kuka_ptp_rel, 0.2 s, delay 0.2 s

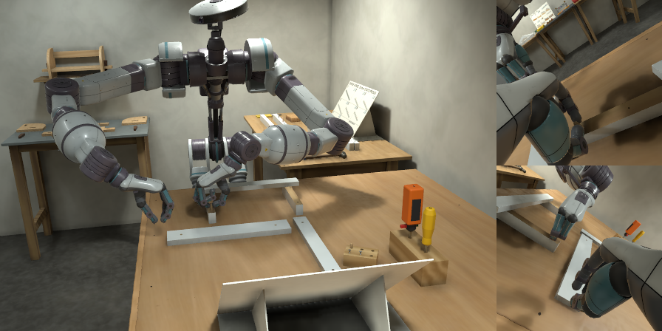R joints 110 55 -103 81 141 -58 -87, 739 -271 879, 0 20 -98, 0 98 20, 8, tips 22 44 154, 30 73 155, 6 72 154. L joints 79 30 -68 104 72 -60 -20, 631 -96 843, 2 -5 -100, -12 99 -5, 0, tips 24 -44 133, 28 -69 135, 8 -56 78. Torso joints 453. Base. Camera 2153 -198 1496, -94 15 -31, 16 99 -3

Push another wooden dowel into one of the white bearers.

R: PTP_REL {A1 -0.02, A2 -0.03, A3 0.00, A4 -0.05, A5 0.01, A6 -0.02, A7 -0.02}
R: GRIP(8.1)
L: PTP_REL {A1 0.47, A2 0.04, A3 0.33, A4 0.50, A5 0.28, A6 -0.62, A7 0.52}
L: GRIP(5.8)
L: SET_thumb({thumb_x -0.1, thumb_y 4.6, thumb_z 0.1})
L: SET_index({index_x -1.1, index_y -6.7, index_z 0.2})
L: SET_middle({middle_x 0.0, middle_y 1.1, middle_z 4.0})
